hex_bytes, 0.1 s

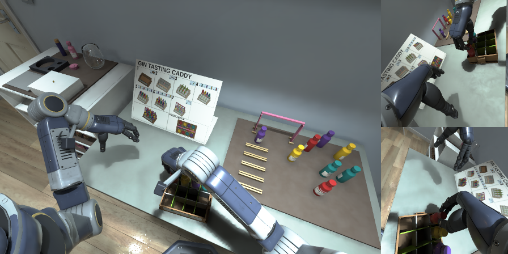R -59 585 271, 0 100 0, -63 0 77, 15, tips 15 31 125, 24 61 126, 6 62 125, -11 42 56, -22 42 51. L -249 528 351, 0 100 0, -92 0 -39, 96, tips 15 12 123, 21 -106 124, 4 -106 125, -13 -107 122, -28 -104 102. Base. Camera 710, 0 78 63, 100 0 0

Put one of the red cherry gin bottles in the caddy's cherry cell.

7FF800823800800800FF6800800800800800800800800800800800800800800800800800800800800800000800800800800800800800800800800800800800800800800800800
